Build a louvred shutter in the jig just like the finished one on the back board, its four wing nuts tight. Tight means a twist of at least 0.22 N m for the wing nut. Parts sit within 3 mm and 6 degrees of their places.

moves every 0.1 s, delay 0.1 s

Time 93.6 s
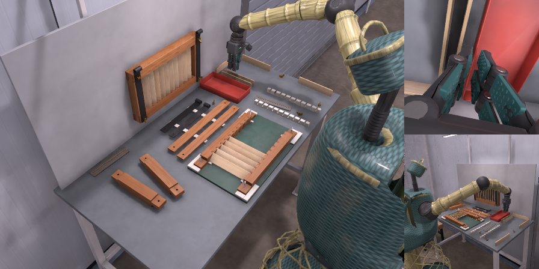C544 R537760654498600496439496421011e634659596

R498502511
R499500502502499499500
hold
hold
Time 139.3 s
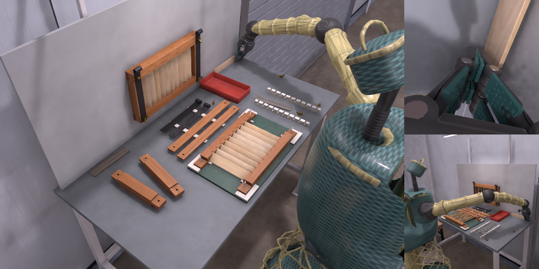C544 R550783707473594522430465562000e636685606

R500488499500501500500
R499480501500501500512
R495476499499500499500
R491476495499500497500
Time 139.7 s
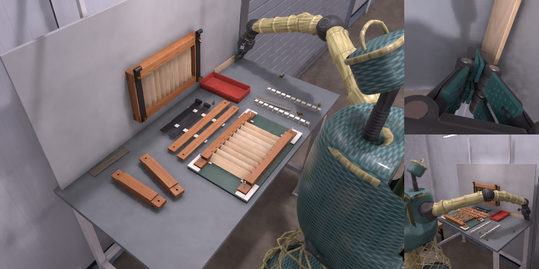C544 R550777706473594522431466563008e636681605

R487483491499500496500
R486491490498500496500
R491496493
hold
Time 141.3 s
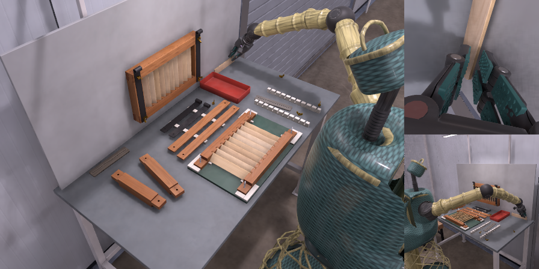C544 R541772698454581538438441552016e647670603

R495502490511498512500
R495502491509499511500
R496501493507499509500
R498501495505499506500
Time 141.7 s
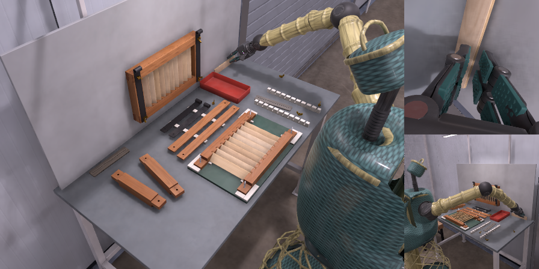C544 R539774694440564548450423540016e646665601

R499500497503500503500
R499499499
R499499499
hold
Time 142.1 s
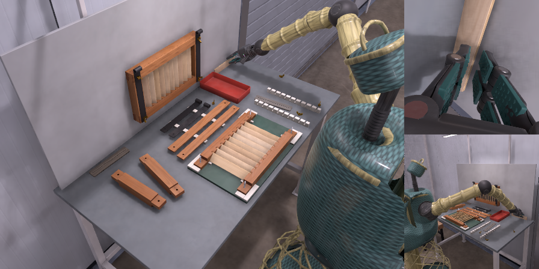C544 R539774693437560550453420537016e644664600

R500500500
R498503501
R497506501500499500500
R498507501
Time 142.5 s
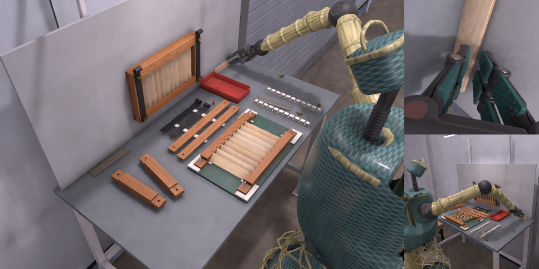C544 R538775693437560550453420537016e644666601

R500506501
hold
hold
R501500497
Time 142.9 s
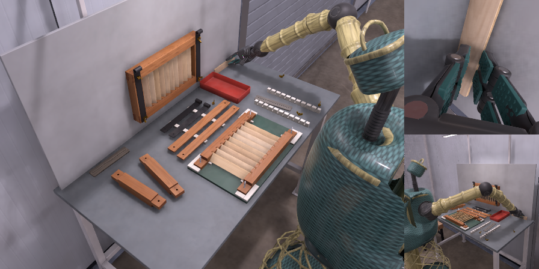C544 R538777694437560549453420537016e644668602

R503500496
R504500496
R504500496
R503499497
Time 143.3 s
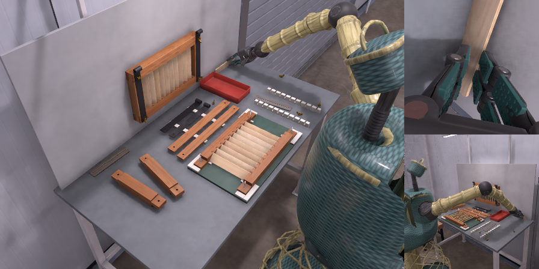C544 R540777693437560549453420537016e645666601

R501497498
R500496499
hold
R500499499
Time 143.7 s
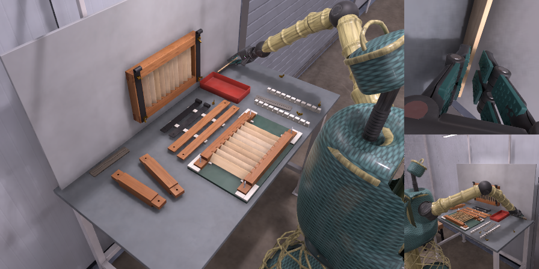C544 R540776692437560549453420537016e645665601

hold
hold
hold
hold
R500501499499500498500
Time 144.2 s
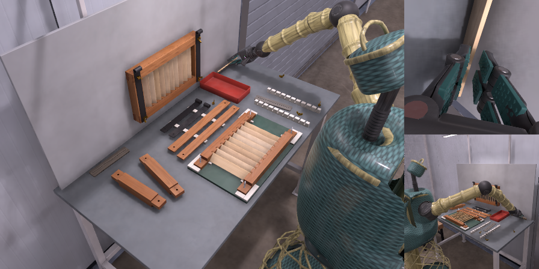C544 R540776692437560549453420537016e645665601

R500503499497500496500
R499505500495500494500
R500506500495500493500
R501505500496500495500
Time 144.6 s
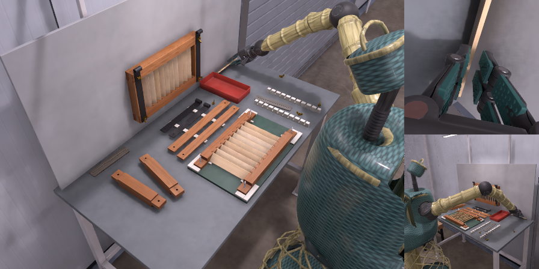C544 R540778692441567546447426541016e646667602

R500502499497500496500e505508503
hold
hold
hold
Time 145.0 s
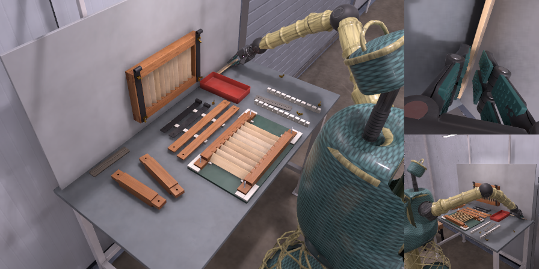C544 R541779692445571543443430543016e647669602

R500500499500500500484
hold
hold
hold
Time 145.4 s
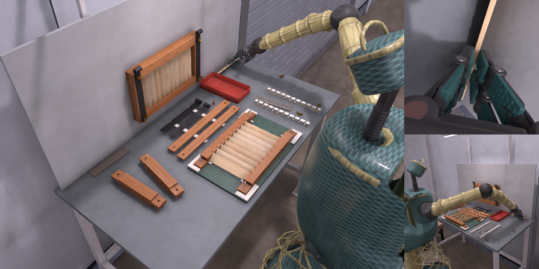C544 R541779692445571543444430543006e647669602

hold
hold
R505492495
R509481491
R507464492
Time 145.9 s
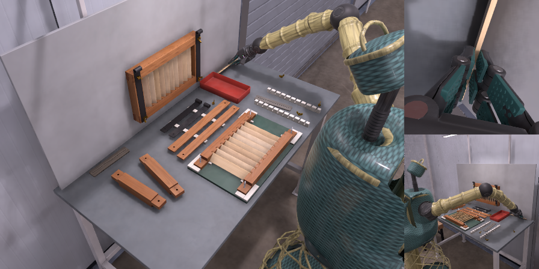C544 R542777691445571544444430543006e649665601

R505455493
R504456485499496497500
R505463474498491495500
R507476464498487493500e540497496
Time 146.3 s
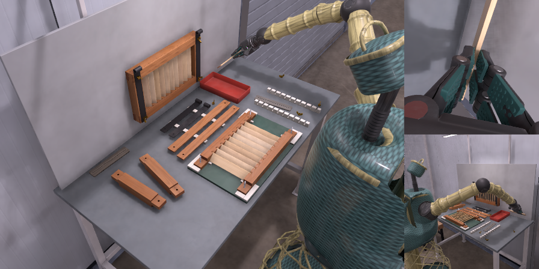C544 R545760685445573541440432541007e660656596

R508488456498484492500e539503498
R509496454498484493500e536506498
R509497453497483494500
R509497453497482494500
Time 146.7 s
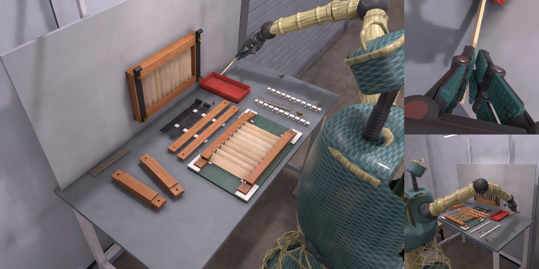C544 R549755667446579527425440527005e675657595

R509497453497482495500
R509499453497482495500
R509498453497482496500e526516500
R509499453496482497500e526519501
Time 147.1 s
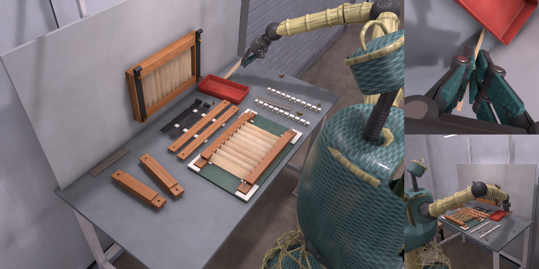C544 R553753647447584510416446508006e688661594

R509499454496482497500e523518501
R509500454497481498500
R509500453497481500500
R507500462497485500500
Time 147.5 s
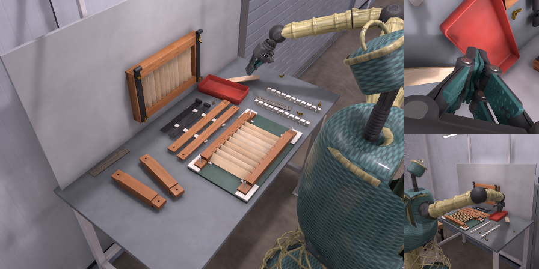C544 R558753627449586493415448487000e697668594

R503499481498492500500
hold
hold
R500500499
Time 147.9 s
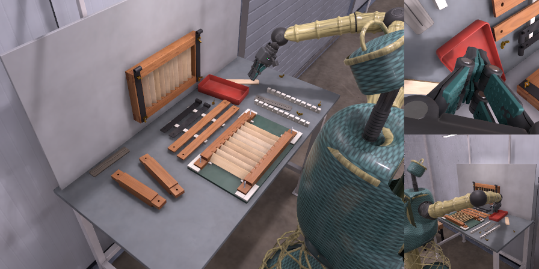C544 R559753619450585486417448479000e699670594

R502500498501499499540
R508501495504495497540
R515502492508490494540
R522504488510485491534
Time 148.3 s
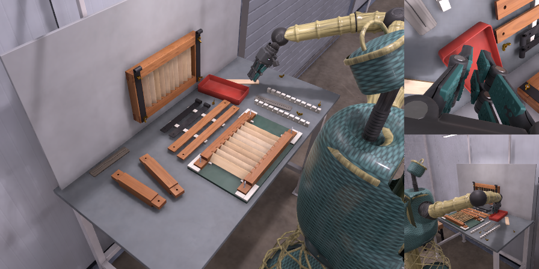C544 R562754618453587487417452472034e700668593

R527505485512481488500e504490494
R530506484512478486500e504490494
R532507483511477485500
R532507484510477485500
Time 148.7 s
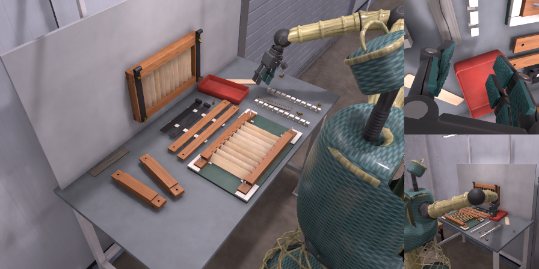C544 R574756612473596492424473441056e702664590

R530506485508478485500
R526506486506480487500e497489496
R521506488505483489500e497493498
R515507492503489492500
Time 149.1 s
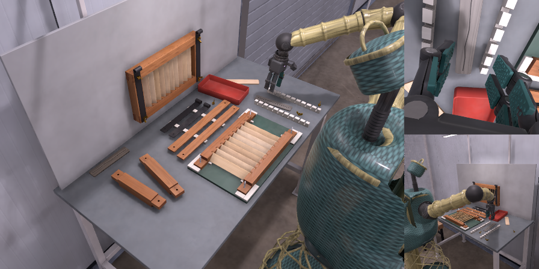C544 R587759606493600498443495418056e702660588

R509505495501494495500
R504502498500497497500
hold
R499500499
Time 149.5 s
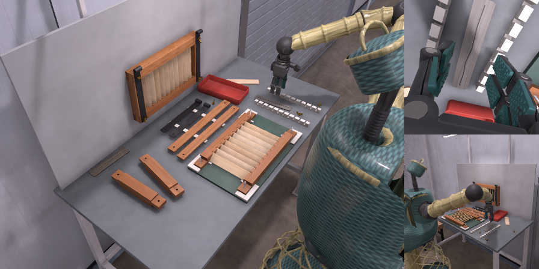C544 R591761605500600500450500413056e701659588

hold
hold
R500512499
R500525500e493506506
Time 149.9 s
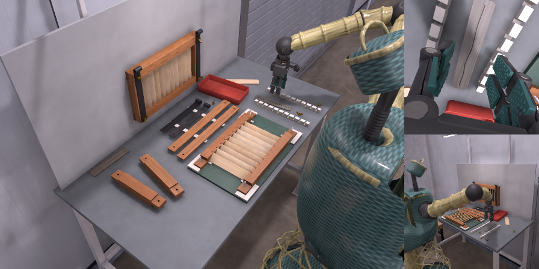C544 R590762604500600500450500413056e700659589

R500536500501499499500e488510510
R500540500e486510511
R499534500e488509509
R500523499
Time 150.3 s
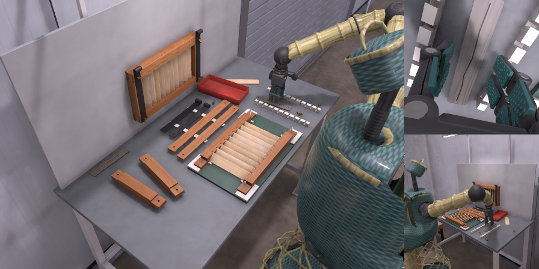C544 R590778605501600500451501413056e694663593

R500511499
R500503499
hold
R500499499500500500460
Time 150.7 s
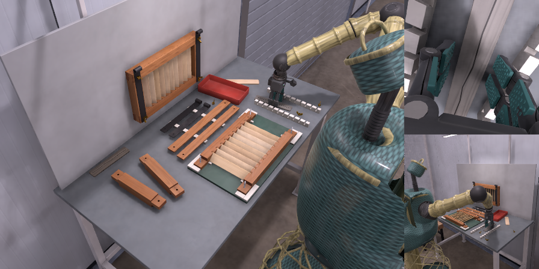C544 R590783604501600500451501413056e693664594

R500499500500500500460
R500500500500500500460
R500500499500500500460
hold
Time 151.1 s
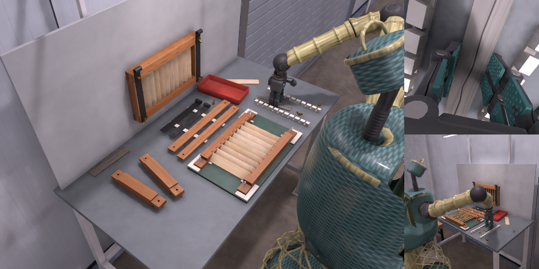C544 R590783604501600500451501413039e693664594

hold
R500488500
R499474499
R499460497e514491490
R498454493500501500500e514489489
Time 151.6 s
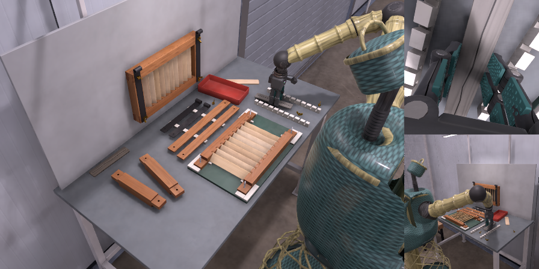C544 R590775604500600500451500413039e698661591

R493461479e504483490
R487471464500502499500e492479492
R483485454500503499500e483479495
R482495450499503500500e476479497
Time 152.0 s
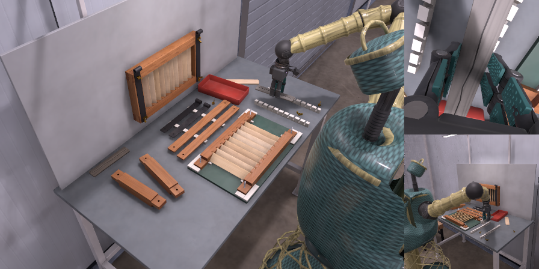C544 R587760593501600501449501414039e695653587

R482499448499503500500e472479498
R483499449499503500500e470479497
R483500448499503500500e467478496
R482500448499503501500e464479495
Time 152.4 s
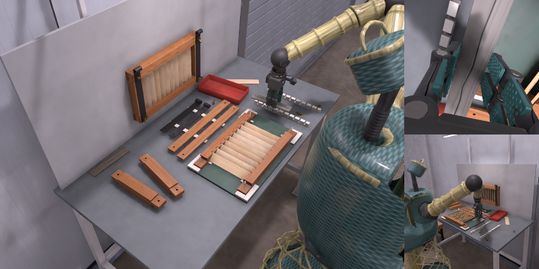C544 R580759571501600501445501417039e681642585

R482502448499503501500e460480494
R483506451499503501500e458482494
R488516466e462492499
R494525481498501500500e469501504
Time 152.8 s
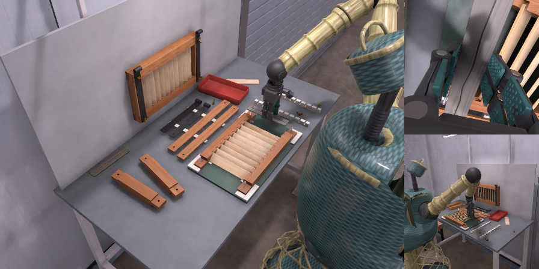C544 R573762549501600501441502419039e662634583

R498524493e479506506
R499516498e489506505
R499507499e495503503
R500502499e498501501
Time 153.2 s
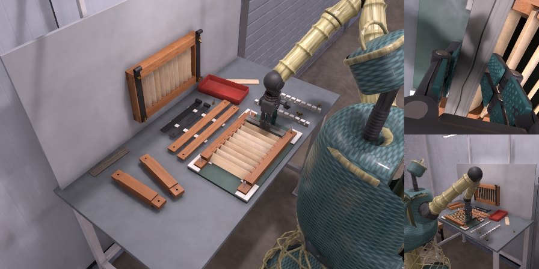C544 R572770546501600499441500420039e656636585

hold
hold
R500500500500500500510
hold
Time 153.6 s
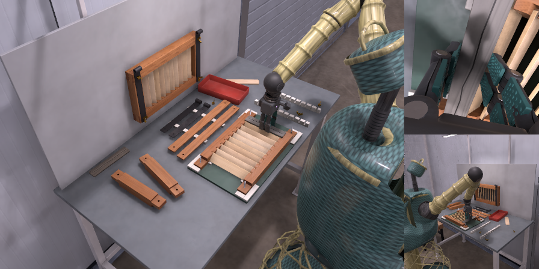C544 R572771546501600499441500420040e656636585

hold
hold
hold
hold
R500487499
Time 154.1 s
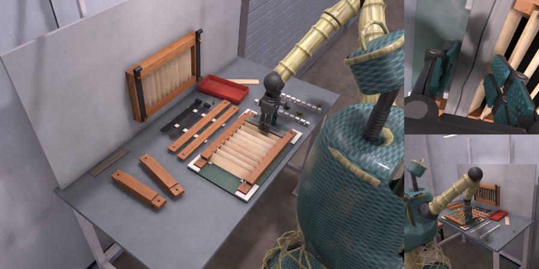C544 R572771546501600499441500420050e656636585

R500475500500500501500e521495495
R501474502495500505500
R503481504489500508500
R504488507486500510500
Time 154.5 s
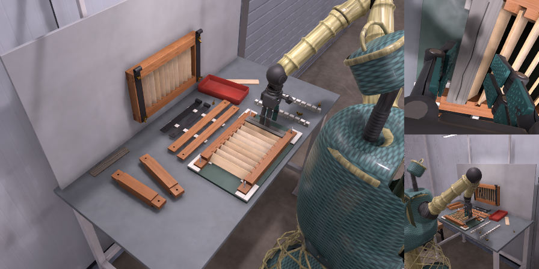C544 R572760547494599491441490420050e673640586

R503494507485500511472e559550517
R502496506485501512500e556557515
R503498506485501511500
R504499506485500511500
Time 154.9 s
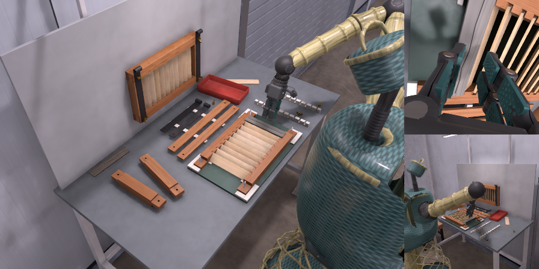C544 R573758550477592469445462426022e697663592

R503499506485500512500
R503498506485500512500
R503498506485500512500
R503498506485500511500
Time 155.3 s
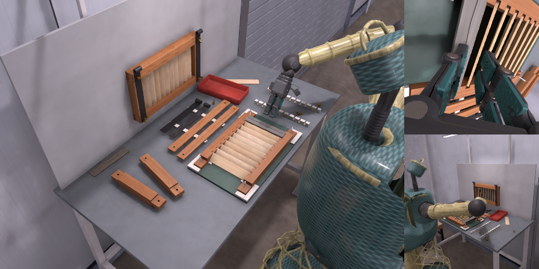C544 R575757553460575447455434440022e714687592

R503499506485500511500
R503499506485500512500
R503500506485500512500
R503503506485500512500
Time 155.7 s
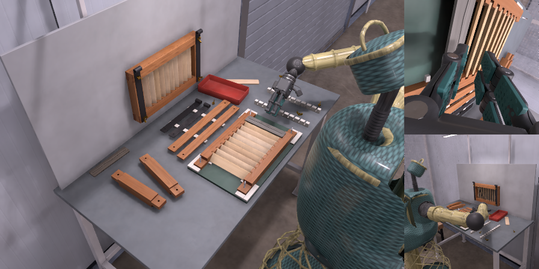C544 R576757556450556434467417455022e723703590

R503508506485500511500
R503519505486500510500
R502528505489500508500
R501529503494500505500
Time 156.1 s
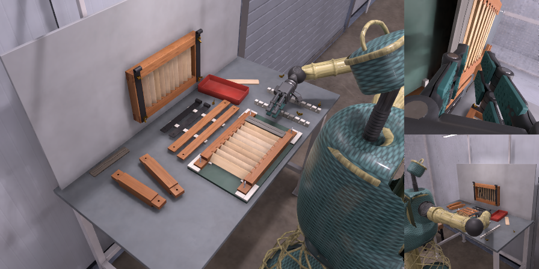C544 R578765559443533424481406474022e724708590

R500523500
R500512499
R500503499
hold
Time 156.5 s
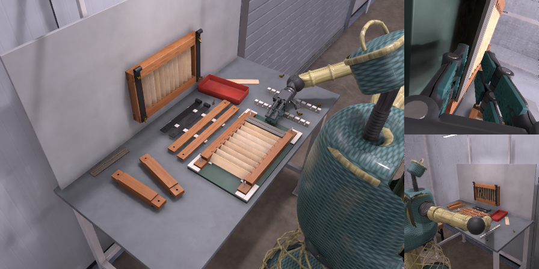C544 R578771559443531424482405475022e722707591

hold
R494503492
R488506484499501500500
R487506483
R490504486500500500492
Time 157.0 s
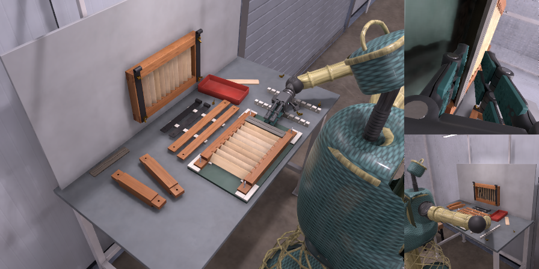C544 R574773555442530424482405476022e716705594

R495500492
R498496497
R499494499
R499494499
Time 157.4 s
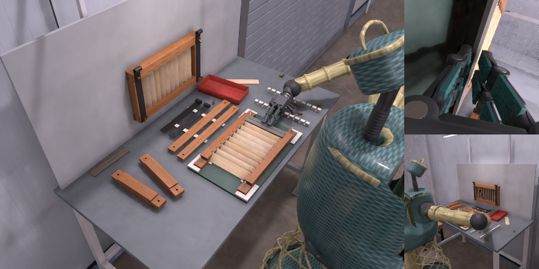C544 R572772552442530424482405476014e715704595

hold
R500499500
R500499500500500500486
hold
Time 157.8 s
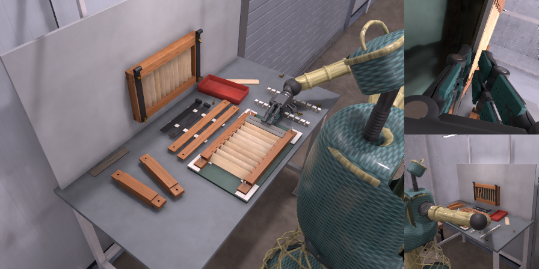C544 R572771552442530424482405476013e715704595

hold
hold
hold
hold
R502490502
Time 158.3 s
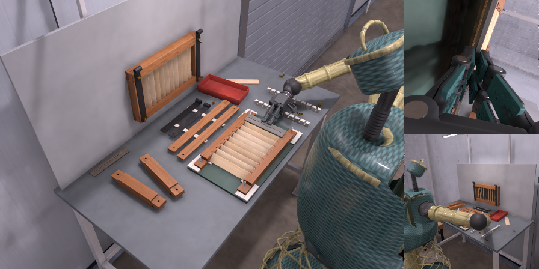C544 R572771552442530424482405476005e715704595

R504479505
R504470505502500498500
R503467504504500497500
R504476504508499494500
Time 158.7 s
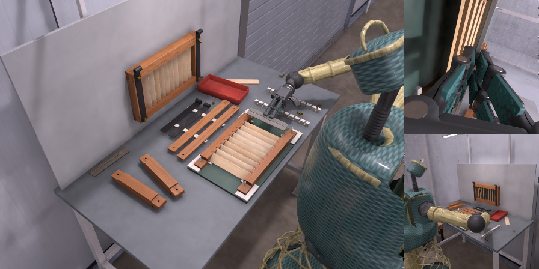C544 R574759554443534425479406472005e722705591

R505489506511499491500e507500496
R505496508513500490500e502497498
R506499508513500490500
R506500507513499490500
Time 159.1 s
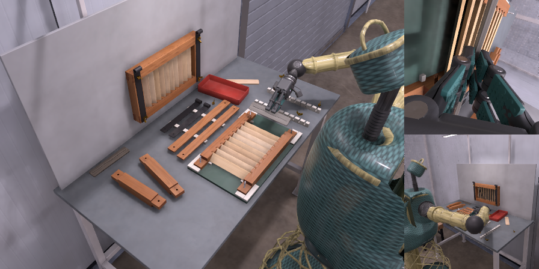C544 R577756558450555433467417456005e724703589

R505504507513500491500
R503513505511500492500
R500521501507500494500
R496520496504500497500
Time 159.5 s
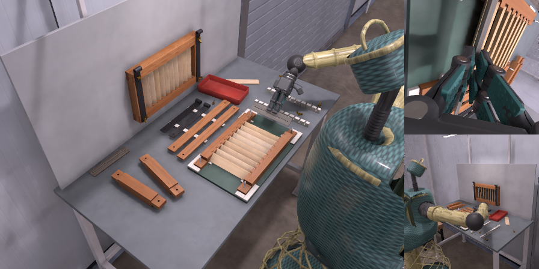C544 R578762560457570443458429444005e721698591

R495515493
R497508495
hold
hold
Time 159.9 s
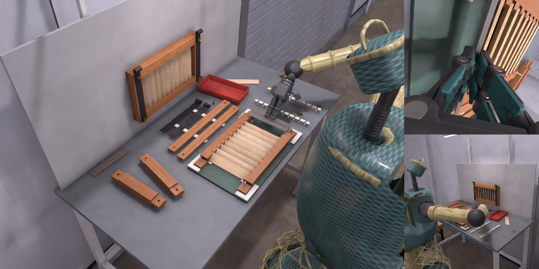C544 R577766558458571444458430443005e718695592

R498502497
R496505494
R496506494
R496506494
R495507494
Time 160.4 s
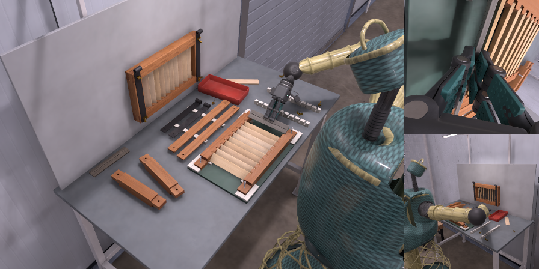C544 R576769556458571444458430443005e715693593

R494509493
R494509492
R494509491
R494509492
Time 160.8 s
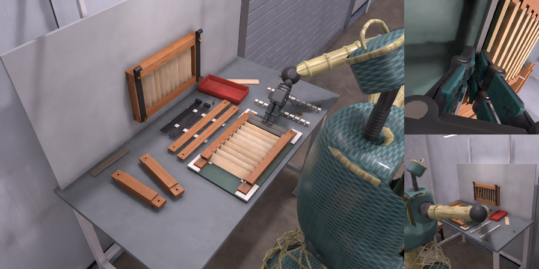C544 R573772553458571444458430443005e710690595

R494508493499500501500
R497505495
hold
R500500499
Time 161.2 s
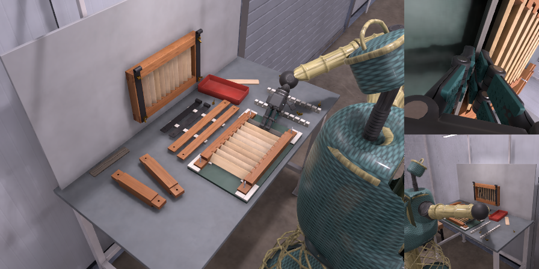C544 R571775551457570443458429444005e707689597

hold
R499500499501500500510
R499500499501500500508
hold
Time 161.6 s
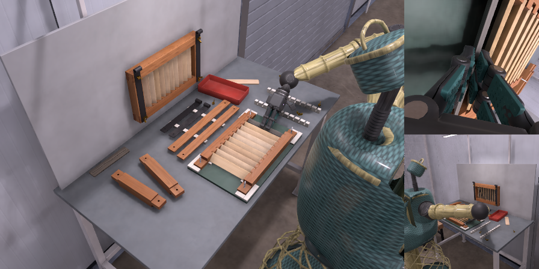C544 R571775551457571444458429443015e707689597

hold
hold
hold
R500500500500500500486
